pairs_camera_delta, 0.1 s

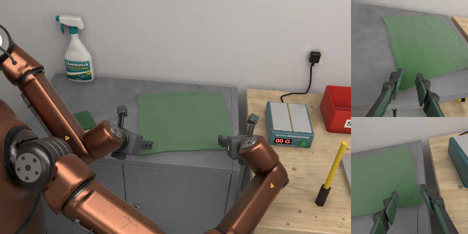R 180 71 1243, -11 -8 99, 99 -5 10, 51. L -105 81 1220, 28 10 96, 91 28 -29, 32. Camera 897, 2 -77 -64

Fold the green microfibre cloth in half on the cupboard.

R: position x=-1 y=+19 z=+16 rotation rx=+0.0 ry=+0.1 rz=+0.0 grip=-19 | L: position x=+1 y=+17 z=+18 rotation rx=-0.1 ry=-0.4 rz=-0.2
